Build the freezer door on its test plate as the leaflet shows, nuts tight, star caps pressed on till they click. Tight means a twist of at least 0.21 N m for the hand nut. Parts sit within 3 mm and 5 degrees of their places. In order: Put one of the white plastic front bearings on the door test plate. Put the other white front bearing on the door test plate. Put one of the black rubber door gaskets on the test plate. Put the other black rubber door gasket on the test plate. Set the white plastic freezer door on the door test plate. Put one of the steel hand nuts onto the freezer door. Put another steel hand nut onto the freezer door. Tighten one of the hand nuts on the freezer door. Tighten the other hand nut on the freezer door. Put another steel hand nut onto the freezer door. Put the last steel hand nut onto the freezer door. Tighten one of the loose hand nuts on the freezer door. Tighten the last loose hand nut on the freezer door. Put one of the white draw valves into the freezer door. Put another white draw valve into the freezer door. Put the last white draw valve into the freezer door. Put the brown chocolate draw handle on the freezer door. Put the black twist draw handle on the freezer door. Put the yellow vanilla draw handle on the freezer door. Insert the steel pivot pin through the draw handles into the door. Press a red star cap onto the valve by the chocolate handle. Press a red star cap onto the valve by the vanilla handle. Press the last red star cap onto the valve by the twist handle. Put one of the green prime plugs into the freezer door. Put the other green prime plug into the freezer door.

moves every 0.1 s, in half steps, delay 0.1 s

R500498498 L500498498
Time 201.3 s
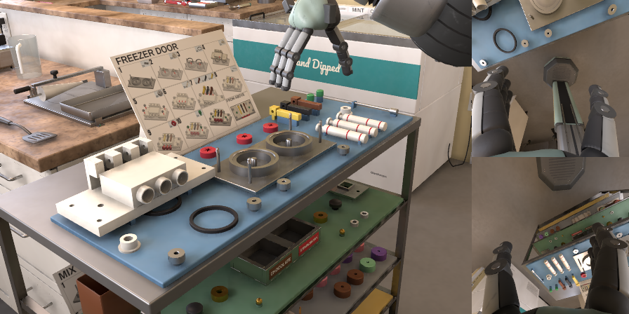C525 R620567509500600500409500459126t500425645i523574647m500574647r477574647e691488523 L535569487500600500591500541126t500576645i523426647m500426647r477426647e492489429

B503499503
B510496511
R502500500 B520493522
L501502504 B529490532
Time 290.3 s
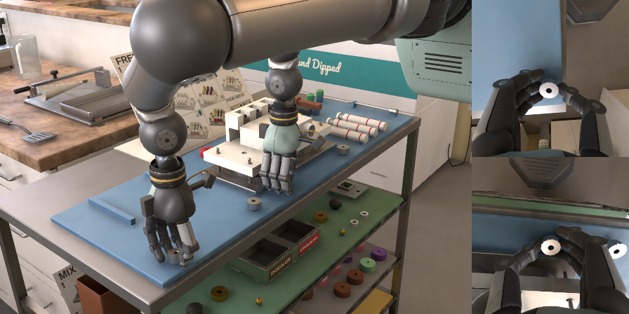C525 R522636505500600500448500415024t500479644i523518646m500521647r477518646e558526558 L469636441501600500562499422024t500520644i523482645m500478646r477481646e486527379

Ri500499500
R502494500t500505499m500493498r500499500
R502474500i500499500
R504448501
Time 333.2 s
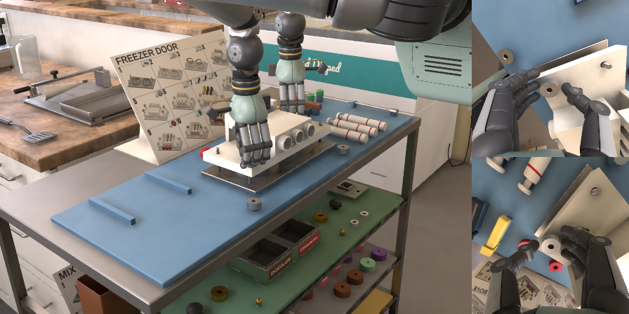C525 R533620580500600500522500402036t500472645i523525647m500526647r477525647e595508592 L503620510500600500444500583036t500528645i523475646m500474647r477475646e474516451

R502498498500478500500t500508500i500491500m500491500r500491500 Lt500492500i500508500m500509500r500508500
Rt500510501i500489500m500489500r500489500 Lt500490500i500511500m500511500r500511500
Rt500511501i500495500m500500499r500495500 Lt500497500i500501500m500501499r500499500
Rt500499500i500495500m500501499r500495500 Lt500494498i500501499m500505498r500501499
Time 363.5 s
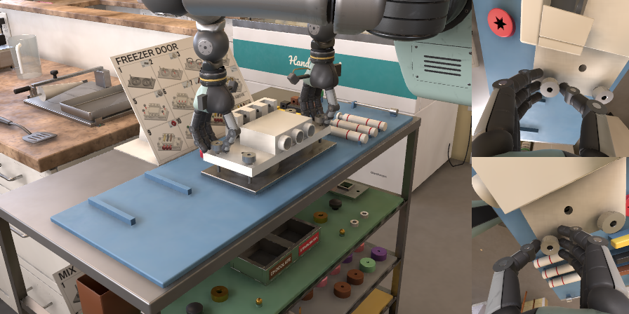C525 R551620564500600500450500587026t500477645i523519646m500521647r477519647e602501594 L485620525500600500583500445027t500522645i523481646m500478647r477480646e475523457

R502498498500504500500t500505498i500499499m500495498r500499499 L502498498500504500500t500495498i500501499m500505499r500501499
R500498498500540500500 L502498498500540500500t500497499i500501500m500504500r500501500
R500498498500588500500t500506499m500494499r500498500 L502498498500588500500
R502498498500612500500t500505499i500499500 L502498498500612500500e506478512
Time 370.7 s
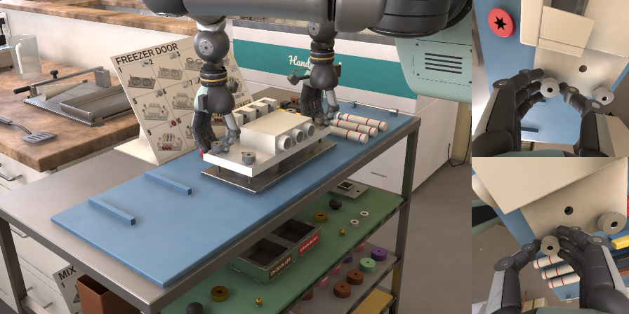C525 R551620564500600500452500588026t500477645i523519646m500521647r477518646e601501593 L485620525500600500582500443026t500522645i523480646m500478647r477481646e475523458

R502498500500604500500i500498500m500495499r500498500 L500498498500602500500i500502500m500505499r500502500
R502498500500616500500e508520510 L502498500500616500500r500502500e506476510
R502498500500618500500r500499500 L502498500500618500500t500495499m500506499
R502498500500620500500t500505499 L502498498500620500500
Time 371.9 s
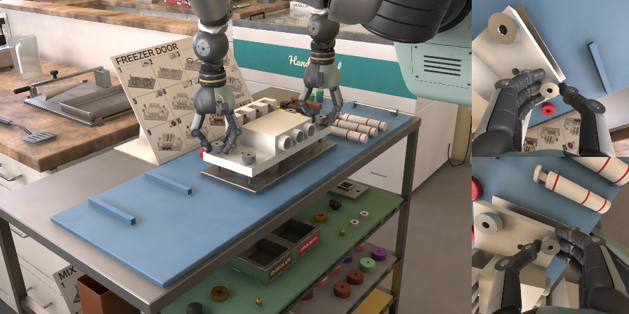C525 R551620564500600500588500453024t500479645i523516645m500520647r477515646e607514599 L485620525500600501400500503024t500520645i523483646m500479647r477485646e480506463

R503498497500616500500 L503498497500616502500
R503498497500614500500e502516502 L503498495500616502500
R503498497500612500500 L503500495500612500500e506496510
R503498497500612500500 L501498494500612500500e498508502
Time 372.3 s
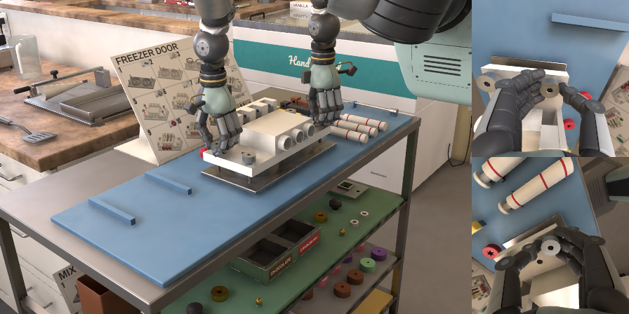C525 R552620564500600500521500402024t500479645i523515645m500521647r477515646e608518600 L485620526500600500438500579024t500521645i523483646m500479647r477485646e482501465

R501498496500612500500 L501498494500612500500e498508502
R501498496500612500500e494500499 L501500494500610500500e501504504
R501498496500612500500e493492496 L501500494500612500500e499508504
R501498496500612500500 L501498494500612502500e503502507
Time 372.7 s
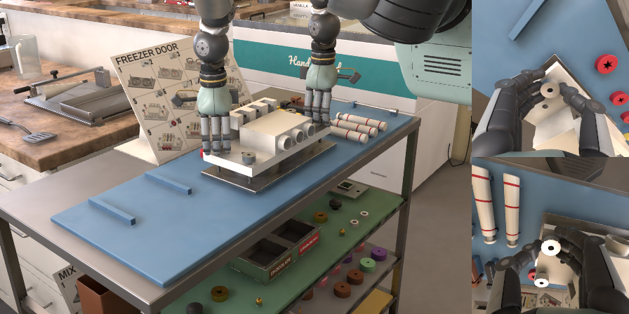C525 R552620564500600500439500421024t500479644i523515645m500521647r477515646e608518600 L485620526501600500519500598024t500521645i523483646m500479647r477485646e482502465

R498498498500612500500e500510500 L501498496500610502500e501502504
R498498498500612500500e495494497 L501498496500610500500e498510502
R498498498500612500500 L499498496500612500500e500504502
R498496498500612500500 L499498496500614500500
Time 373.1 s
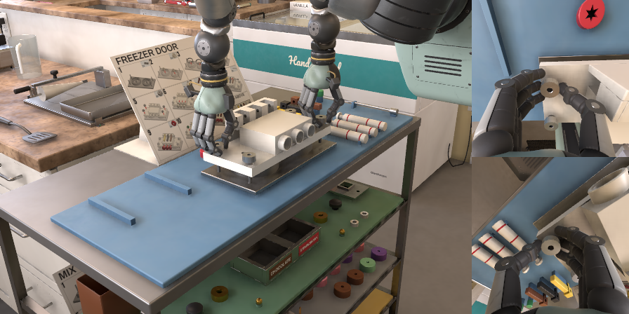C525 R552620564500600500400500494024t500479644i523515645m500521647r477515646e608519600 L486620525500600500586500551024t500521645i523483646m500479647r477485646e482502465

R500498498500614502500t500504499e505512503 L501498496500614500500t500495499i500501500m500505499
R500498500500578502500t500502500m500498500 L501498496500576502500t500498500m500502500
R500496500500530500500t500500499m500501500 L498498498500530502500t500501500i500499500m500500499e500504502
Rt500500499i500501500r500501500 L498500498500506500500m500500499r500499500
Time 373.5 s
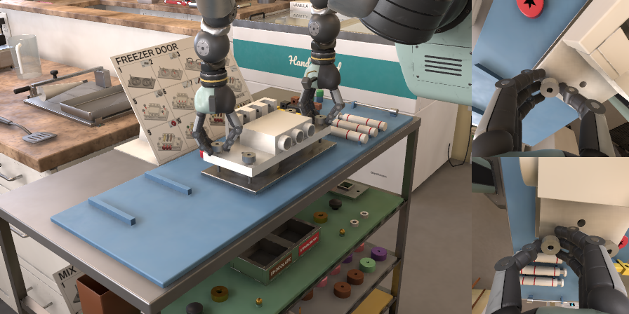C525 R552620564499600500418500557025t500478645i523515645m500521647r477515646e609521600 L486620525499600500599501486025t500521645i523484646m500478647r477485646e484499467

Rt500500499i500502500m500501500r500502500 Lt500501500i500498500m500499500r500498500
Rt500499500m500501500 L500498498t500501500i500498500m500499500
Rt500498500i500503500m500503500r500503500 Lt500502500i500497500m500497500r500497500
Rt500496500i500507500m500505500r500507500 Lt500505499i500494500m500496500r500493500
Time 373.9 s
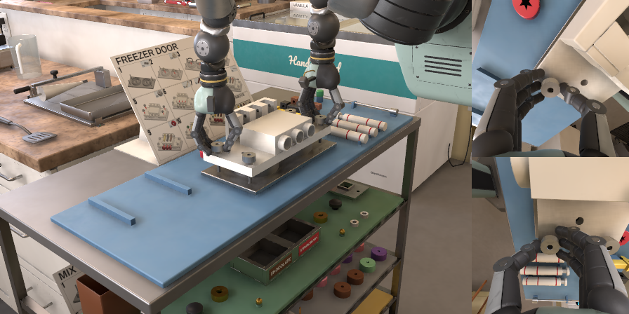C525 R551620564500600500418500557028t500476645i523517645m500522647r477517646e609520600 L485620525500600500599500485028t500523645i523481646m500478647r477483646e484499467

Rt500495500i500507501m500503500r500508501 Lt500505499i500494500m500497500r500493500
Rt500497500 Lt500503500r500494501
Ri500503501
hold
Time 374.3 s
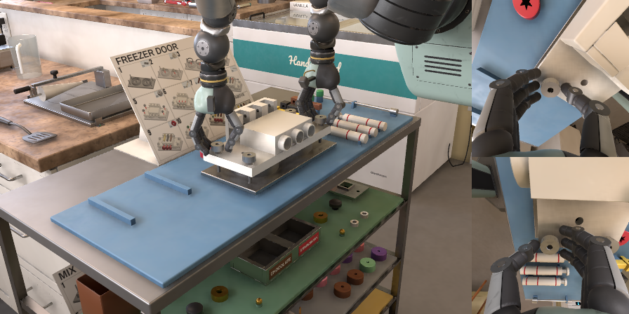C525 R551620564500600500418500557035t500473645i523523646m500526647r477524646e609520600 L485620525500600500599500485035t500527644i523476646m500474647r477477646e484499467

R503498497502496500500r500501500 L502498498500498500500r500499500e495510497
R503498497502460500500i500501500 L502496498500460500500e485524486
R500496498500412500500 L501496496500412500500e474548478
R500496498500388500500 L501498496500388500500
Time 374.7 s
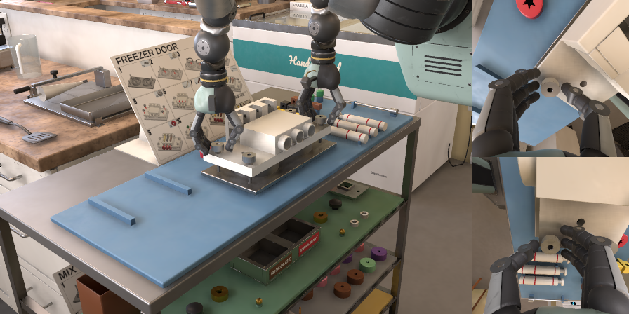C525 R552620564500600500407499538036t500472645i523525647m500526647r477525647e608519600 L485620525500600500600500507035t500527645i523475646m500474647r477475647e481505463

R500498498500384500500 L501500496500384500500
R502500498500382500500e491484494 L502500498500382500500
R502500498500382500500 L502500498500382500500
R502500498502382500500 L502498498500384500500
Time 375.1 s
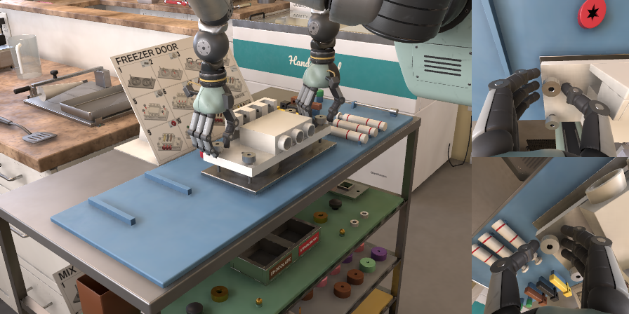C525 R551620564500600500412500452036t500472645i523525647m500526647r477525647e607516599 L485620525500600500557500582035t500527645i523475646m500474647r477475647e477512460

R502500498502384500500e489484493 L500498498500384500500e495520495
R500498498500382500500 L502498498500382500500e498510500
R500498498500382500500 L502498498500384502500
R502498498500382500500 L502498498500382502500
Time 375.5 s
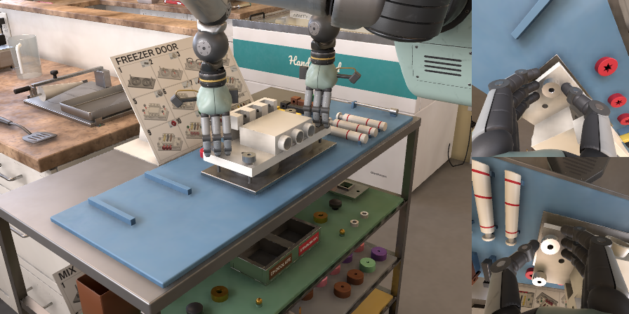C525 R551620564500600500483500401036t500472645i523525647m500526647r477525647e606512598 L485620525500600500472500596035t500527645i523475646m500474647r477475647e476516459

R502498498500382500500e490478491 L502498498500380500500
R502498498502382500500 L500500498500382500500
R500498498502384500500 L500500498500384500500e501506504
R500498498500384500500 L502498500500384500500e501498504
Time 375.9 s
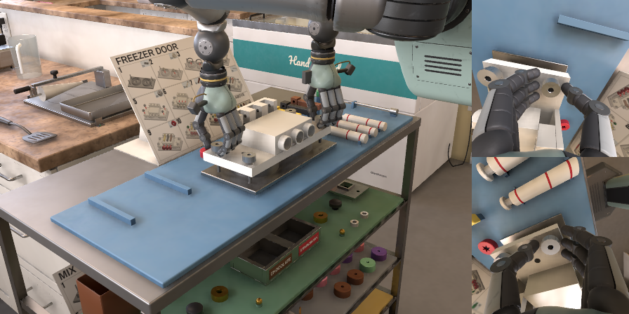C525 R551620564500600500558500419036t500472645i523525647m500526647r477525647e605508597 L485620525500600500412500547035t500527645i523475646m500474647r477475647e475521458

R502498498500384500500 L502496500500384500500e501502504
R502498498500382500500e493492494 L502498498500382500500e501500504
R500498498502382500500e498502500 L502498498500382500500e499500506
R502500498500382500500 L502498498500382500500e503498507
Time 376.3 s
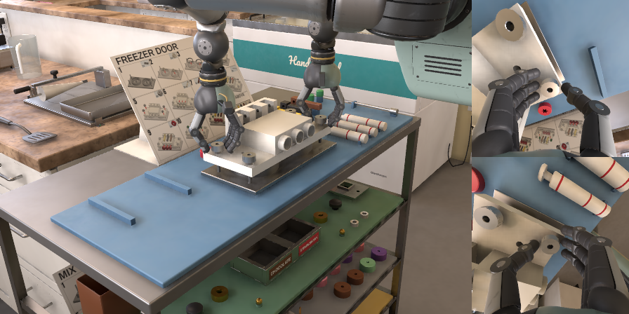C525 R551620564500600500600500505036t500472645i523525647m500526647r477525647e603505595 L485620525500600500413500451035t500527645i523475646m500474647r477475647e476520458

R502500498500382500500e500508502 L500498498500382500500e501498504
R500498498500382500500 L502498498502382500500e500504500
R502498498500382500500 L502498498500382500500e503502507
R500498498502382500500e495494497 L502498498500382500500
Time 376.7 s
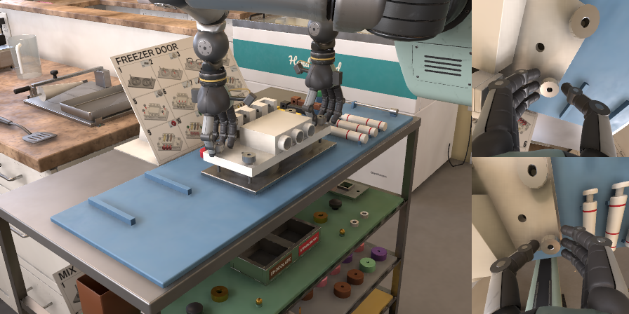C525 R551620564500600500567500575036t500472645i523525647m500526647r477525647e603505595 L485620525500600500474500404035t500527645i523475646m500474647r477475647e475520458

R500500498500380500500i500499500m500498500r500499500e502510502 L500500498500380500500t500499500m500502500r500501500e499502506
R502500498500382500500t500504500i500495500m500495500r500495500 L501502496500382500500t500496500i500504500m500505500r500504500e502500502
R502500500500386500500m500494500 L502498500500386500500t500495500m500505500r500505500
R502500498500422500500t500504500i500495500m500494500r500495500 L502500498500422500500t500495500i500504500m500506500r500505500
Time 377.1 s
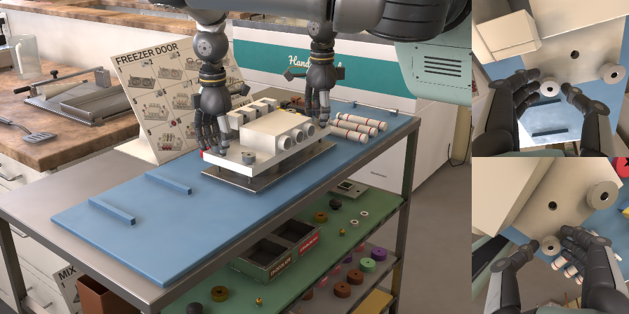C525 R551620564500600500472500596031t500474645i523523647m500523647r477523647e602503594 L485620525500600500567500426031t500526645i523477646m500477647r477477647e475522458

R500498498500470500500t500504500i500495500m500495500r500495500 Lt500495500i500504500m500505500r500505500
Rt500504500m500499499 L503500497500494500500t500500501i500504500m500501499
Rt500499500i500499500m500498499r500499500 Lt500497499i500499500m500502499r500500499
Rt500502499i500500499m500496498r500499499 Lt500494498i500500499m500504499r500501500
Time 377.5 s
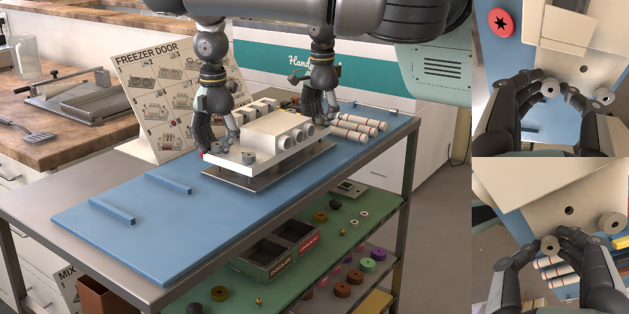C525 R551620564500600500450500587026t500477645i523518647m500521647r477518647e602502594 L485620525500600500583500445026t500523645i523481646m500479647r477482647e475523457

Rt500505498i500498499m500494498r500498499 Lm500505499r500501500
Lt500494498i500502500m500506499r500502500
R500498498500518500500m500494499 L500498498500520500500
R502498498500564500500 L500498498500566500500m500507498e501486504
R502498498500602500500 L502498498500602500500i500501500
